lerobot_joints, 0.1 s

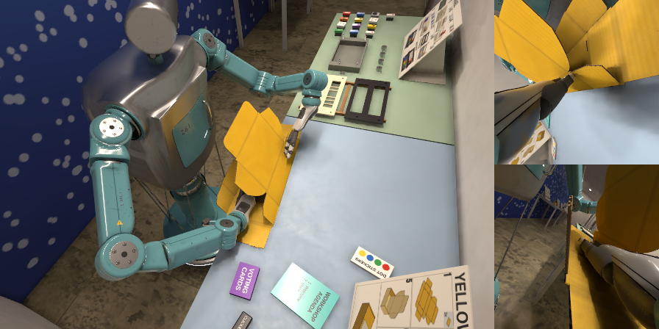R joints 66 55 -97 105 135 -26 -82, 374 -108 731, -9 38 -92, 15 92 37, 30, tips 55 104 74, 27 143 95, 4 155 100. L joints 43 27 -20 100 73 -95 -104, 522 162 840, 51 -21 -83, 58 80 16, 28, tips 56 -104 75, 28 -142 98, 5 -150 106. Torso joints 231. Base. Camera 669 -570 1590, -33 57 -75, 91 39 -11
{"right_j1.pos": 66.1, "right_j2.pos": 55.2, "right_j3.pos": -97.2, "right_j4.pos": 104.7, "right_j5.pos": 134.8, "right_j6.pos": -26.0, "right_j7.pos": -81.8, "right_grip.pos": 31, "right_thumb_x.pos": 55.2, "right_thumb_y.pos": 104.1, "right_thumb_z.pos": 74.0, "right_index_x.pos": 26.7, "right_index_y.pos": 143.0, "right_index_z.pos": 94.8, "right_middle_x.pos": 4.3, "right_middle_y.pos": 155.1, "right_middle_z.pos": 99.7, "left_j1.pos": 42.9, "left_j2.pos": 27.3, "left_j3.pos": -19.9, "left_j4.pos": 99.6, "left_j5.pos": 72.9, "left_j6.pos": -94.5, "left_j7.pos": -104.0, "left_grip.pos": 29, "left_thumb_x.pos": 55.6, "left_thumb_y.pos": -103.8, "left_thumb_z.pos": 74.5, "left_index_x.pos": 27.8, "left_index_y.pos": -142.5, "left_index_z.pos": 97.7, "left_middle_x.pos": 4.5, "left_middle_y.pos": -150.1, "left_middle_z.pos": 106.3, "t1.pos": 231.2, "forward.pos": 0.0, "left.pos": 0.0, "turn_left.pos": 0.0}

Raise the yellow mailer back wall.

{"right_j1.pos": 70.3, "right_j2.pos": 53.5, "right_j3.pos": -103.0, "right_j4.pos": 103.9, "right_j5.pos": 130.3, "right_j6.pos": -24.5, "right_j7.pos": -74.9, "right_grip.pos": 15, "right_thumb_x.pos": 55.3, "right_thumb_y.pos": 103.4, "right_thumb_z.pos": 74.8, "right_index_x.pos": 26.7, "right_index_y.pos": 141.9, "right_index_z.pos": 97.1, "right_middle_x.pos": -0.2, "right_middle_y.pos": 121.3, "right_middle_z.pos": 125.6, "left_j1.pos": 43.0, "left_j2.pos": 28.3, "left_j3.pos": -17.7, "left_j4.pos": 96.4, "left_j5.pos": 76.4, "left_j6.pos": -93.6, "left_j7.pos": -111.7, "left_grip.pos": 29, "left_thumb_x.pos": 55.7, "left_thumb_y.pos": -103.7, "left_thumb_z.pos": 74.5, "left_index_x.pos": 28.8, "left_index_y.pos": -143.5, "left_index_z.pos": 96.7, "left_middle_x.pos": 4.5, "left_middle_y.pos": -153.2, "left_middle_z.pos": 102.2, "t1.pos": 230.5, "forward.pos": -0.1, "left.pos": 0.0, "turn_left.pos": 0.0}
